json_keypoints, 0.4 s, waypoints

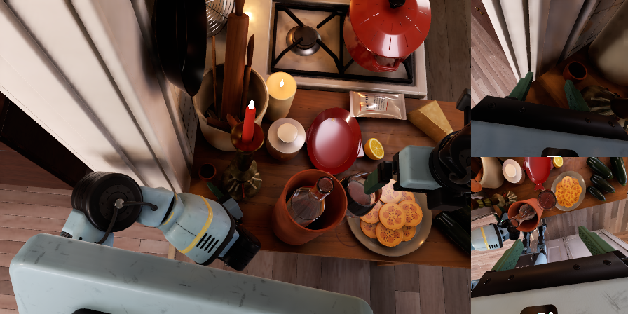R 393 -303 1341, 0 0 -100, 0 -100 0, 110. L 445 42 919, 63 52 -58, 64 -77 0, 63. Camera 237 -47 1923, 30 1 -95, 8 -100 2
{"right": {"points": [393.0, -303.0, 1461.2, 393.0, -238.0, 1341.3, 393.0, -368.0, 1341.2]}, "left": {"points": [369.6, -20.3, 988.0, 471.2, 10.7, 918.6, 418.1, 74.2, 918.5]}}

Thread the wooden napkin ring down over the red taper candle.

{"right": {"points": [392.9, -302.9, 1461.3, 392.9, -237.9, 1341.3, 392.9, -367.9, 1341.3]}, "left": {"points": [367.7, -21.3, 993.8, 469.8, 9.2, 924.8, 417.0, 73.0, 924.5]}}
